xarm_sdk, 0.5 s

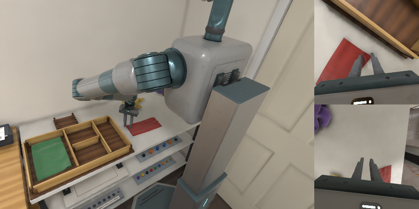R 579 -326 121, -22 13 -97, -91 33 26, 22. L 502 63 5, 3 3 -100, 76 65 4, 31. Base. Camera -319 550 855, 62 -56 -56, -60 -79 12
right.set_servo_cartesian([578.5, -325.5, 121.0, 165.2, 2.7, -110.9])
right.set_gripper_position(147)
left.set_servo_cartesian([501.9, 63.0, 4.8, 177.7, 0.1, 130.8])
left.set_gripper_position(206)
base.move(0.0, 0.0, 0.0)

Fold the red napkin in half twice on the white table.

right.set_servo_cartesian([578.7, -325.4, 121.1, 165.2, 2.6, -110.9])
left.set_servo_cartesian([503.9, 64.6, 35.1, 177.5, 0.0, 130.9])
left.set_gripper_position(231)
base.move(0.0, 0.1, 0.0)
